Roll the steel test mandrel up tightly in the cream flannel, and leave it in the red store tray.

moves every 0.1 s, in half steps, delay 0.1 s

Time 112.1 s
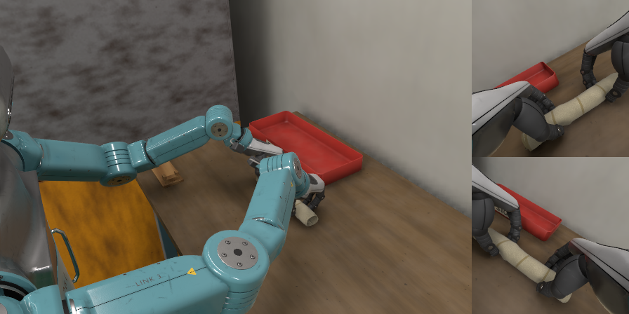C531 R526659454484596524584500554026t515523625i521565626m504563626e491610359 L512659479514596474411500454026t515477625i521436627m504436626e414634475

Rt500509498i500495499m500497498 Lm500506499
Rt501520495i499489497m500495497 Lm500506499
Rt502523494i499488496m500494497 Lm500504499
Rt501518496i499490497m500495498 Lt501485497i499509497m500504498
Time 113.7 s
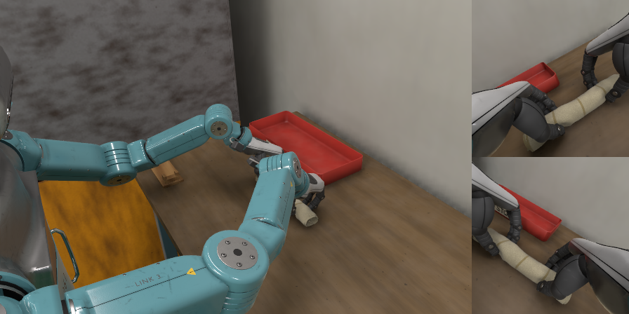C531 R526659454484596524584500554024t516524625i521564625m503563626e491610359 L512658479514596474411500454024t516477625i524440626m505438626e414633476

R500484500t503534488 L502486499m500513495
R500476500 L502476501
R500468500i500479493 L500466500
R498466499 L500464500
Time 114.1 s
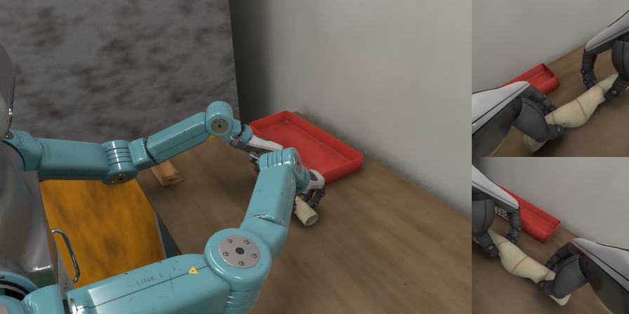C531 R526656453484596524584501554024t516525625i520564626m503564626e491609358 L512656479513596474411500454024t515477625i521439626m504438627e415633476

R498474499m502486494 L500474500
R499486502i498479492
Rt501534488
L500494500
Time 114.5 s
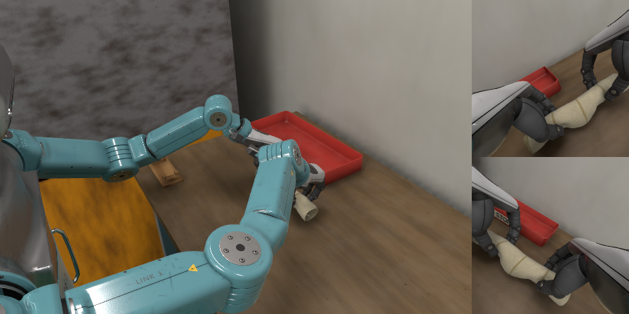C531 R526652453484596524584500554024t517525625i521563626m504564627e492607358 L512652479513596474411500454024t515477625i521439626m504438627e416631476

R498496499 Lt504464488i499522491
Ri500479492m500486494
hold
Lm500513494
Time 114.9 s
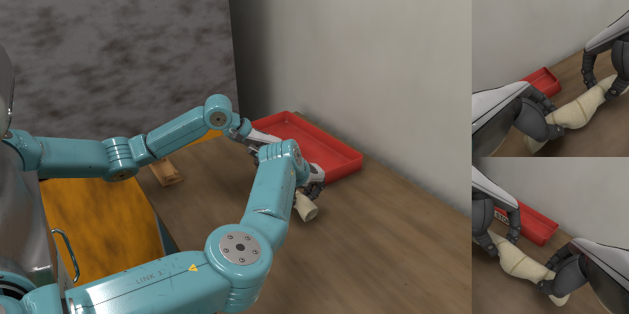C531 R526652453484596524584501554024t516525625i520563626m504564627e492607358 L512652479513596474411500454023t515478625i522440626m504439627e416631476

hold
Ri499479492
Rm501485494
hold
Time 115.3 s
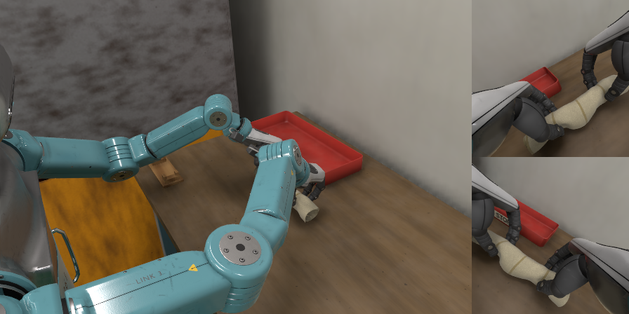C531 R526652453484596524584500554023t516525625i521563626m504564627e492607358 L512652479513596474411500454023t514478625i522440626m503439627e416631476

Ri499479492 Lt504463487m501513494
hold
Rt502532489i500480493
Rt502531489i500481493m501486494
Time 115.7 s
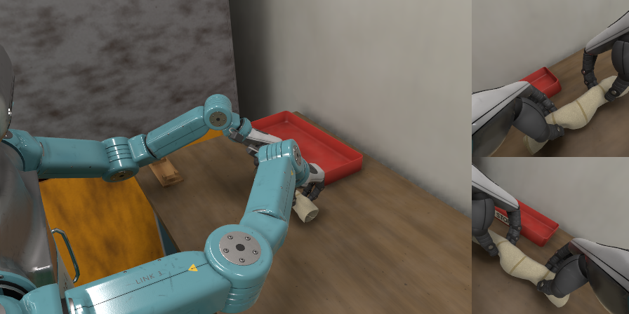C531 R526652453484596524584501554023t516525625i520562626m504564627e492607358 L512652479514596474411500454023t514478625i522440626m503439626e416631476

Rt502530490
Ri498482493
Rt502530490
R500478500t502531489i499481493e505484497 L501480498
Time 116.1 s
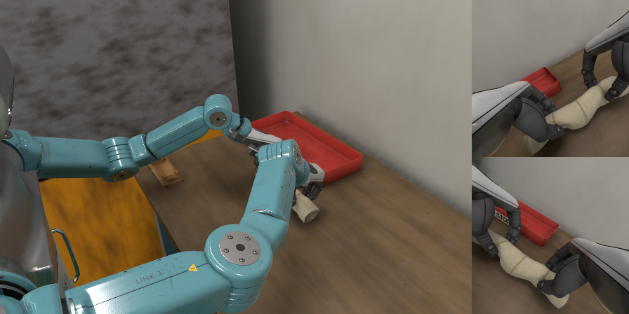C531 R526652453484596524584500554022t515526625i521562626m505563627e492607358 L512652479514596474411500454023t515478625i522440626m503439626e416631476

R500454500t503532489i500480493m500486494e506472495 L501458498
R500438500t503533488i499480492e505466497 L500440500
R500440500t503534487m500485493e504468499 L498438499
R500458500i499480492 L498454499
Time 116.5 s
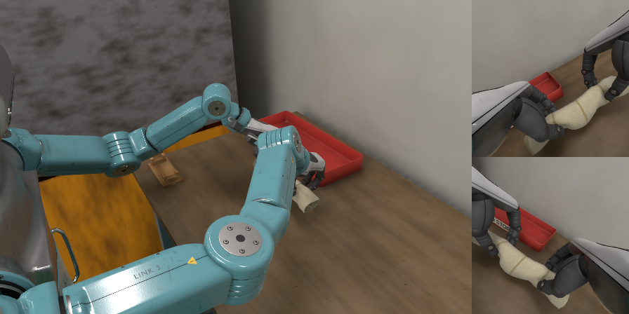C531 R526643453484596524584500554021t515526625i520561626m504563627e493602358 L512643479514596474411500454023t515478625i522441626m503439626e417628477

R500480500
R500494500 L500494500
Rt503535487 Lt503466489i498519492m501512495
Lt503463487i498521491m501513494
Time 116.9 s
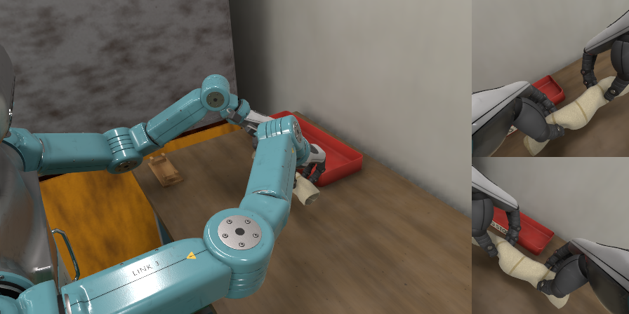C531 R526639454484596524584500554022t515525625i523561626m504563627e493600358 L512640479514596474411500454023t515478625i522441626m503439626e418626478

hold
Ri497479491 B503501501
B512505505
B525511510
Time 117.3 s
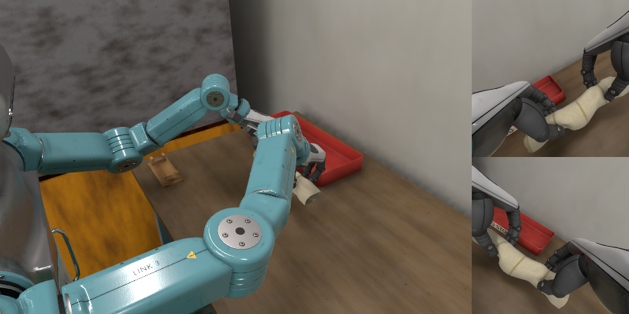C531 R526639454484596524584500554021t515525625i521561626m504563627e494600358 L512639479514596474411500454023t515478625i523441626m504439626e419626478

Ri499479492 B537517514
B546521517
B552523520
Rt504534488i500480492m501486494 B555525522
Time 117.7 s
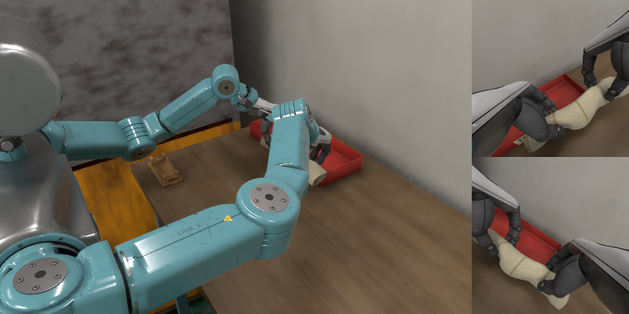C531 R533639475483596523581500558021t515525625i520561626m504562627e504600375 L519640500515596475414500450023t515478625i524441626m504439626e424626492

L500496500 B555525521
B552523520
Rt503535487i499479491m501485493 L499494498 B545520517
B535515514
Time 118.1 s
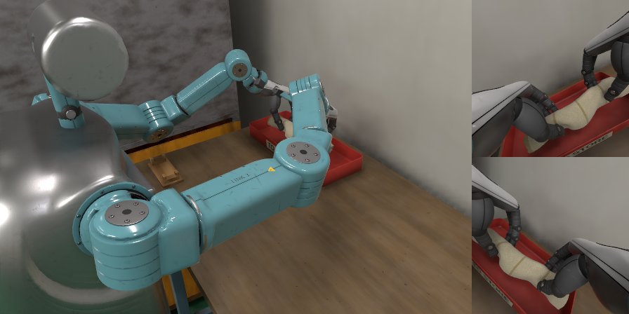C531 R542640505481596522578501563021t515525625i521561626m504562627e519600403 L526640529516596476417500444023t515478625i524441626m504439626e432626515

L497494497 B523510509
B510505504
Lm501513495
hold
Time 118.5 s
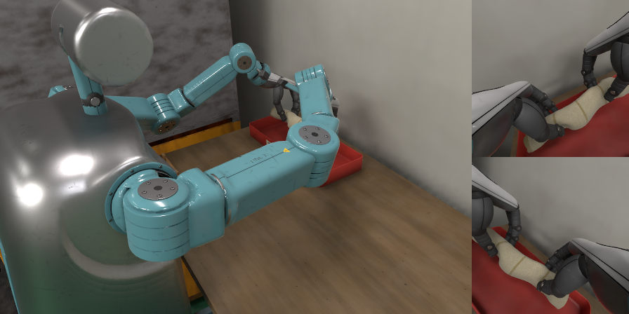C531 R545640516481596521576501565021t515525625i522561626m505562627e525600417 L528639539517596476418500442023t515478625i524441626m504439626e435625526

Ri498480492
Rt503533489i498481493m500486494
Rt502529491i499483494m500487495
Rt502527492i501485495m500488495
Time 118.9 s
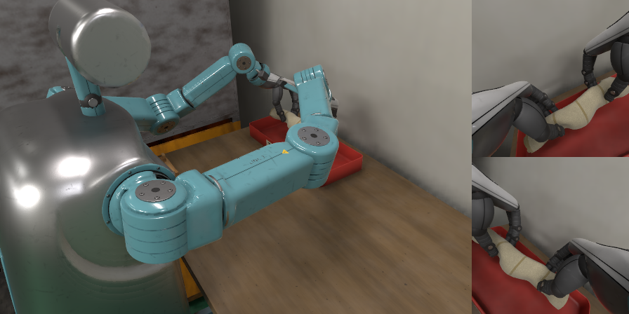C531 R544640515481596522576501565021t515525625i520561626m505562627e525600416 L528639538517596476418500442023t515478625i524441626m504439626e435626525

Rt502527492
Rt502525493i500487495m500489495
Rt501523494i499488496m500490496
Rt501518496i499491497m500491496
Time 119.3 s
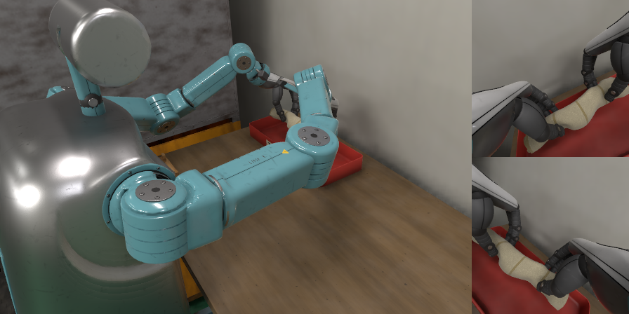C531 R545640515481596522576500565022t515525626i522560626m504562627e525600416 L528639538517596476418500442023t515478625i524441626m504439626e435626525

Rt501516497i499493498m500492497
R500500500t501515497m500493497
hold
hold
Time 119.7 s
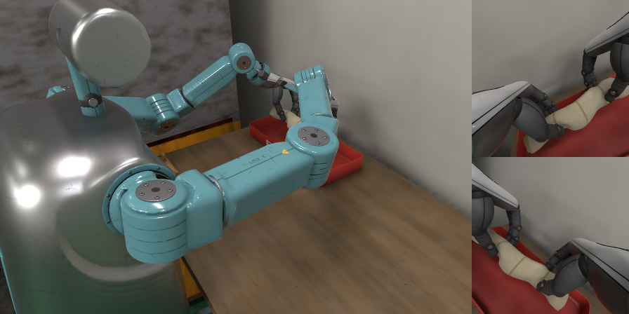C531 R545640515481596522576500565022t515524626i521561626m504562627e525600416 L528639538517596476418500443023t515478625i524441626m504439626e435625525

Rt501517496i500492497m500492496
R499500498500502500500 L500500500500502500500
R498512493500510500500t501518495i499491497 L506512500500510500500
R498526491500518500500t501519496 L511528497500518500500
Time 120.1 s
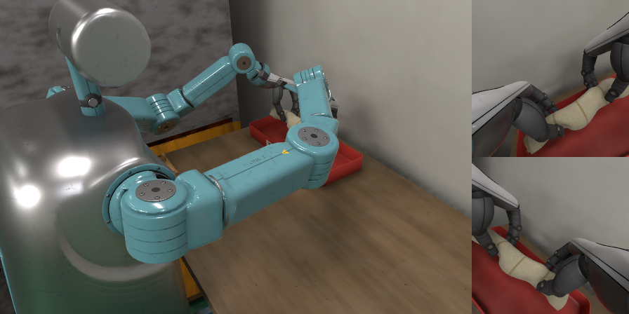C531 R544640515481596522577500564022t515524626i522561626m504562627e525600416 L528640539517596476418500443023t515478625i524441626m504439626e435626525

R498538491500516500500t501520495i499490497m501491496 L511538497500516500500
R498542493500510500500i500489497 L507542498500512500500
R495542494500506500500t502522494m501490496 L501542498
R494538494t502520495 L495540496
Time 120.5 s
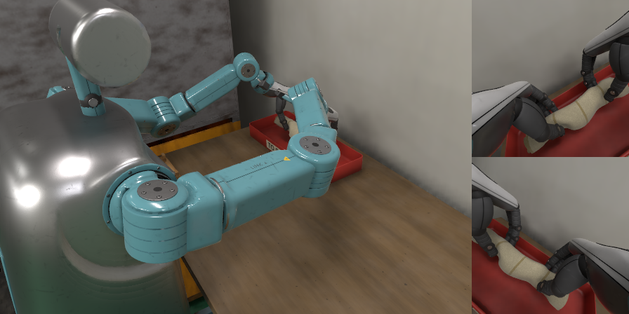C531 R544649513483596524583501556022t515524626i522561626m504562627e525604415 L530648538514596475412500452023t515478625i524441626m504439626e436627524

R490530493t501515497i499493498m500492497 L490532493
R488524492 L486524492i496521491
R486520492 L483518493
R488520492 L485516493
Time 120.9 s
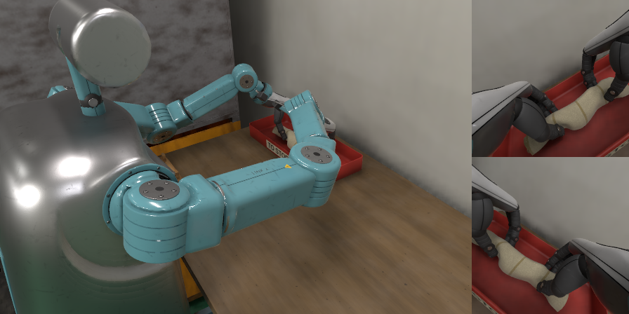C531 R542655512484596524583501555022t515524626i521561626m504562627e526608414 L528655537514596475412500452023t515478625i521441626m504439627e433631523

R492516493t501517496i499492497 L490514497
R494518494t501518496i499491497 L494512498
R497518495t501519496i499490497m501491497
Rt501520495m501490496
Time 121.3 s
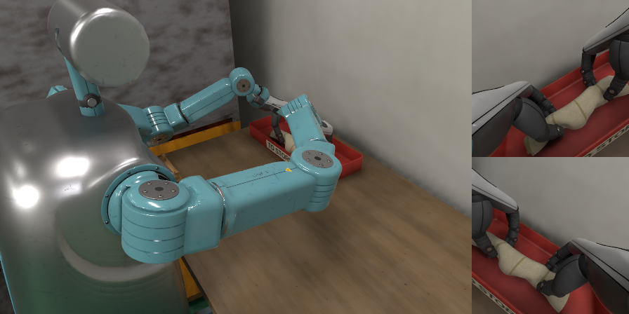C531 R541656511484596525583500555023t515524626i521562626m503563627e526610412 L526657536515596475412501452023t515478625i520440626m504439627e430633523

Rt501521494i500488496
R499516498t501522494i500487496
Rt501524494m500489496
R502500501500500500500i499486495 L501500502500500500500
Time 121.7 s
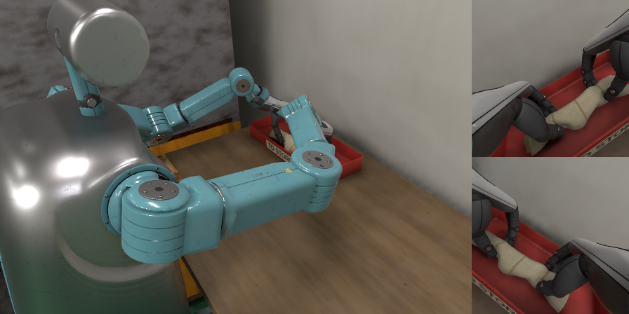C531 R541656511484596525583500555023t516524626i522562626m504562627e526610412 L526657536515596475412501452023t515478625i520440626m504439627e430634523

Rt501527493
Rt501527492i498485495m501488495
Rt501528492i498485495
Rt501529491i499484494
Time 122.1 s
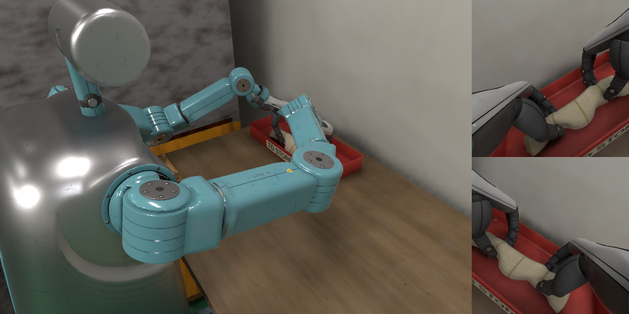C531 R541656511484595525583500555022t516524626i521561626m504562627e526610412 L526656536515596475412501453023t515478625i520440626m504439627e430633523

Rt502530491
R500498500500500500500t502531490i499483493m501487494 L500498500
Ri499482493
Rt502532489i499482493
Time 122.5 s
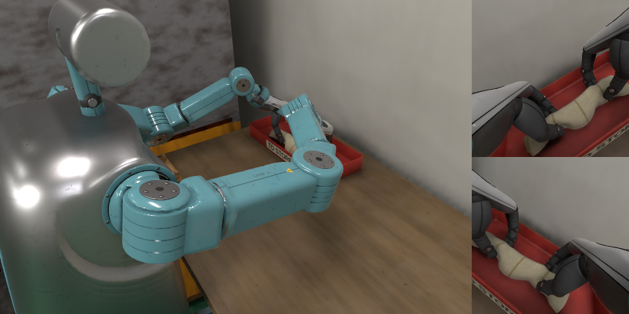C531 R541656511484595525583500555022t516525626i521560626m504562627e526610412 L526656536515596475412501453023t515478625i520440626m504439627e430633523

Rt502533489i499481493m500486494
R500502500t502534488 L500502500t503463488
Rt502528491i498486495m500490495 Lt503469490i500516493m500509495
Rt500511496i499502498m501504498 Lt501486496i501500498m500496498
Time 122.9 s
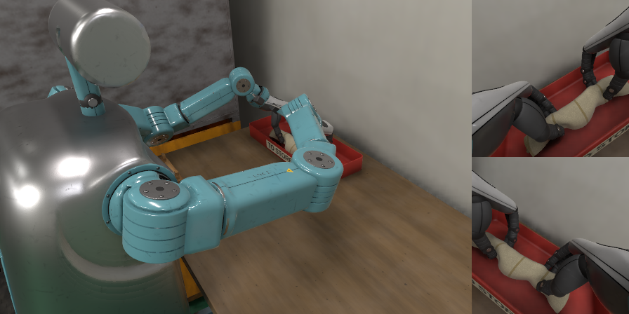C531 R541656511484595525583499555021t516524626i522560626m503562627e526610412 L526656536515596475412501452023t515478625i520440626m504439627e430633523

Rt500494499i500515500m501511499 Lt500504499i501485500m500487499
Rt499488499i500517499m501514498 L502500501t500509499i501483499m501485499
Rt499485500i500515500m500514499 Lt500513500i501484499m501485499
Rt500492500i500507500m500508500 Lt500507500i500492500m500492500
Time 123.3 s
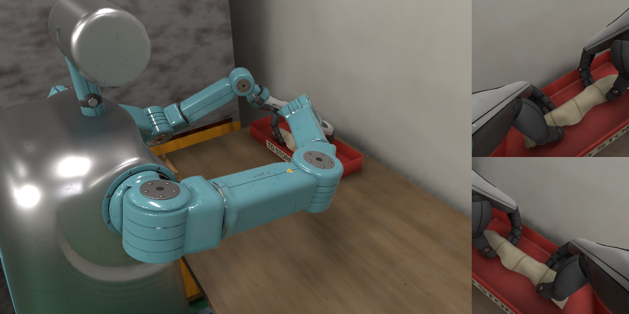C531 R541656511484595525583500555042t515518624i521576625m504574625e526610412 L526656536515596475412501452042t515482624i521425625m504425625e430633523

Rt500498500i500502500m500503500 Lt500502500i500498500m500497500
Ri500499500
R498496499498500499500t500501500 L498494501499500502500m500501500
R494488498 L498482501
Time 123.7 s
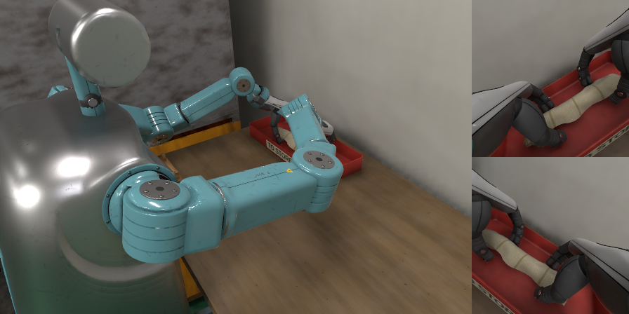C531 R541656511484595525583500555051t515514624i521580626m504580625e526610412 L526656536515596475412501452051t515486624i521420625m504420625e430633523

R495472496 L498468501
R497454495 L496454499
R494440494 L491442495
R486436492 L486434490
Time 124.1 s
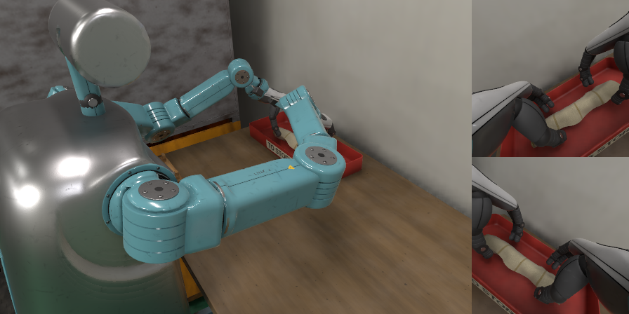C531 R540649510484596525583500555050t515514624i521579626m504580625e527607412 L525649536514596475412500452051t515486624i521420625m504421625e431631524

R474440484 L472438481
R461448476e515474486 L456444474
R447462469e516480482 L439456467
R434474463498500501500e512490481 L430466462
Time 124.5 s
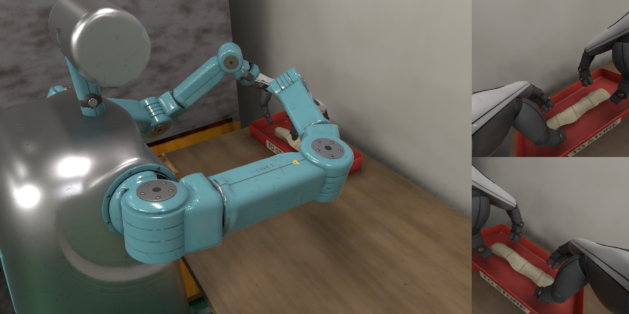C531 R534637506485596525583499555050t515514624i521579626m504580625e530602409 L518636532514596475412501452051t515486624i521420625m504421625e429628527

R425478458e509494484 L427474457
R420476459e507492490 L426474455
R442482470 L445482467
R474494488
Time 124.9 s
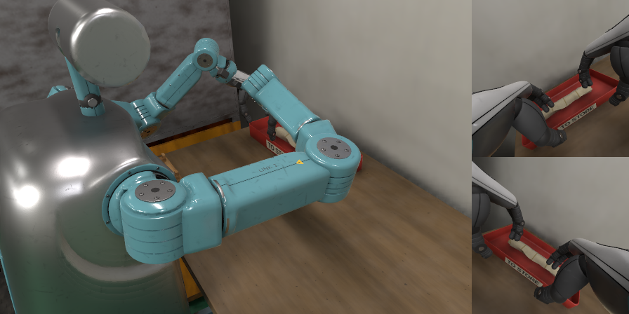C531 R518632498484596524583500555050t515514624i521579626m504580625e532600406 L503630523515596475412501452051t515486624i521420625m504421625e420630530

R496500499
hold
hold
L498500499
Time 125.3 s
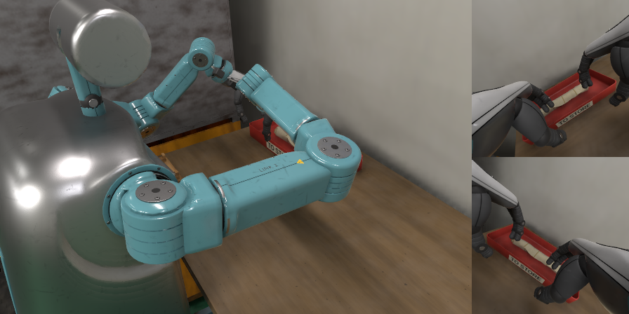C531 R517631497484596524583500555050t515514624i521579626m504580625e532600406 L502630522514596475412500452051t515486624i521420625m504421625e418631530

hold
L500500500
hold
hold
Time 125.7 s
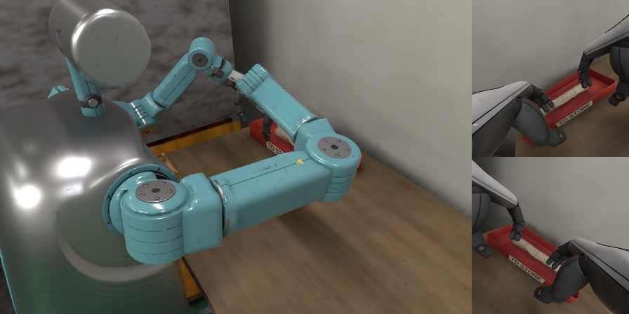C531 R517631497484596524583500555050t515514624i521579626m504580625e532600406 L502630522514596475412500452051t515486624i521420625m504421625e418631530

hold
hold
hold
hold
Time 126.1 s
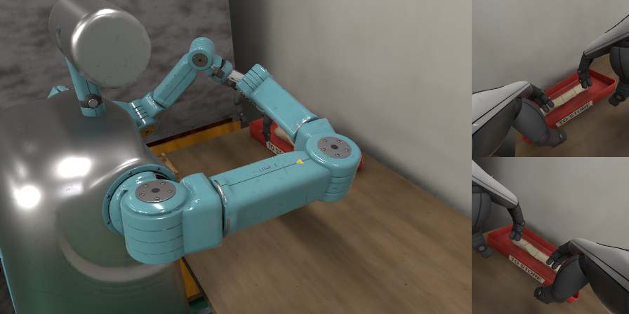C531 R517632497484596524583500555050t515514624i521579626m504580625e532600406 L502630522514596475412500452051t515486624i521420625m504421625e418631530

hold
hold
hold
hold
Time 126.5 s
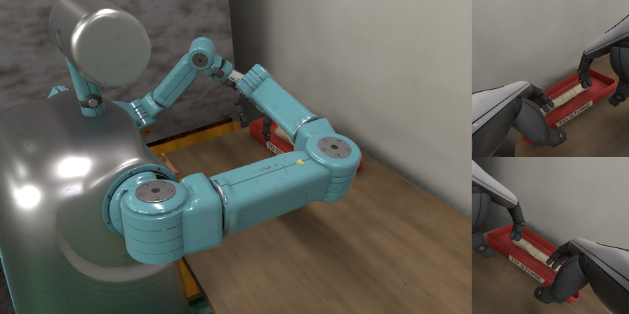C531 R517632497484596524583500555050t515514624i521579626m504580625e532600406 L502630522514596475412500452051t515486624i521420625m504421625e418631530

done
